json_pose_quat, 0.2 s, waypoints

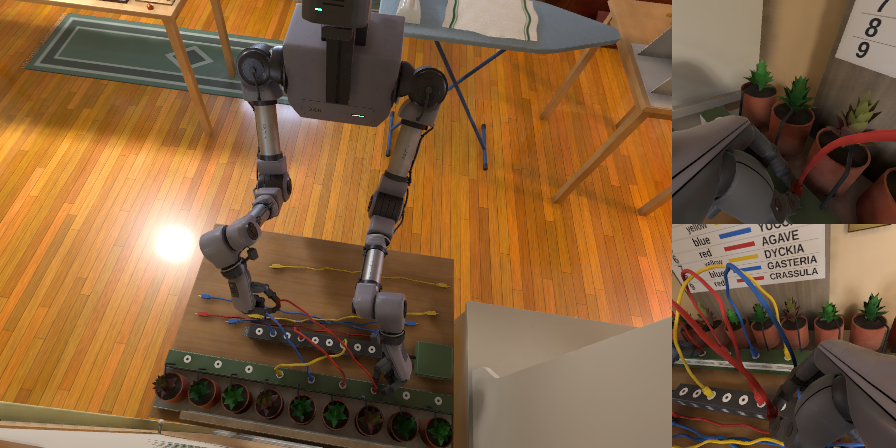R 588 -87 146, -12 68 -72, 98 -5 -21, 0, tips 14 36 124, 21 55 125, 5 45 63, -12 42 56, -28 40 51. L 738 213 69, 54 -42 -73, -50 -86 13, 0, tips 15 -35 124, 21 -55 125, 5 -45 63, -12 -43 56, -28 -41 51. Base. Camera 880 84 1158, -48 -4 -87, -15 99 3
{"right": {"position": [0.588, -0.087, 0.146], "rotation": [0.319, -0.699, -0.611, -0.191], "gripper": 0.000, "thumb": [0.014, 0.036, 0.124], "index": [0.021, 0.055, 0.125], "middle": [0.005, 0.045, 0.063], "ring": [-0.012, 0.042, 0.056], "little": [-0.028, 0.040, 0.051]}, "left": {"position": [0.738, 0.213, 0.069], "rotation": [0.153, 0.904, -0.219, 0.334], "gripper": 0.000, "thumb": [0.015, -0.035, 0.124], "index": [0.021, -0.055, 0.125], "middle": [0.005, -0.045, 0.063], "ring": [-0.012, -0.043, 0.056], "little": [-0.028, -0.041, 0.051]}, "base": [0.000, 0.000, 0.000]}

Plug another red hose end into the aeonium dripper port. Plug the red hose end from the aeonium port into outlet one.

{"right": {"position": [0.587, -0.088, 0.146], "thumb": [0.021, 0.057, 0.115], "index": [0.019, 0.035, 0.115], "ring": [-0.012, 0.043, 0.056], "little": [-0.027, 0.040, 0.051]}, "left": {"position": [0.737, 0.211, 0.060], "rotation": [0.160, 0.906, -0.215, 0.328], "thumb": [0.020, -0.058, 0.115], "index": [0.019, -0.033, 0.114], "middle": [0.005, -0.046, 0.063], "little": [-0.027, -0.040, 0.051]}}
